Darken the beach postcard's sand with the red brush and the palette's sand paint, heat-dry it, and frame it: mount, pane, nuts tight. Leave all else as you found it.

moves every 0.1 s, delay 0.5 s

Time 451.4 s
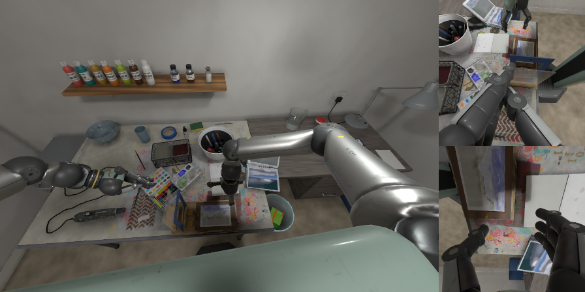C552 R513682322501600500483500599078t500451645i523547647m500547646r477547646e581584323 L430642311572568513513506401000t500478643i523497654m500468658r477490656e358559234 E491552

hold
hold
hold
B499500499
B496506496
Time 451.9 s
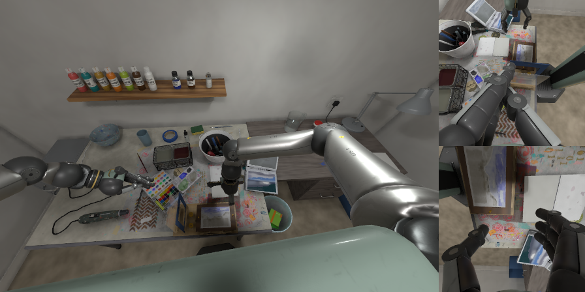C552 R513683322501600500483500599078t500451645i523547647m500547646r477547646e581585323 L430642311572568513513506401000t500478643i523497654m500468658r477490656e357560235 E491551

B490519490
R500498498500500500500 B484534484
B479543479
B477547478
R497499498 B479544479
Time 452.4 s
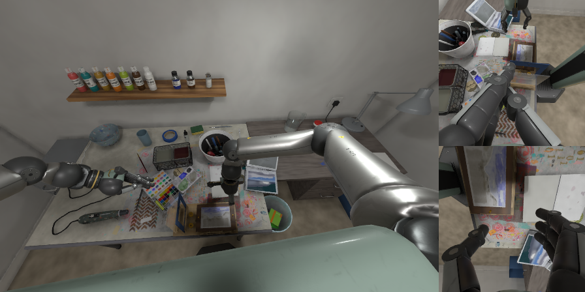C552 R513683322501600500483500599078t500451645i523547647m500547646r477547646e580585323 L430642311572568513513506401000t500478643i523497654m500468658r477490656e357560234 E491552

B483536483
B489523488
hold
hold
hold
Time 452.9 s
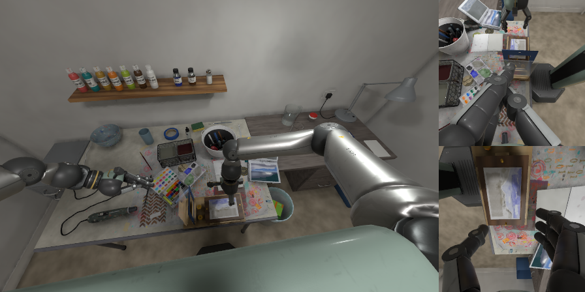C551 R514682323501600500483500599078t500451645i523547647m500547646r477547646e583585325 L431642311572568514513506401000t500478643i523497654m500468658r477490656e359560236 E491552

hold
hold
hold
hold
hold
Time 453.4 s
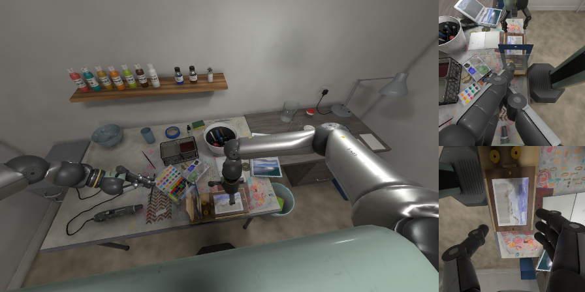C552 R514683322500600499483501599078t500451645i523547647m500547646r477547646e582585323 L431642311572568513513506401000t500478643i523497654m500468658r477490656e358561235 E491552

hold
hold
Rt500499500i500502500m500501500r500502500
Rt500488500i500512500m500512500r500512500
Rt500469495i500527496m500526497r500527497
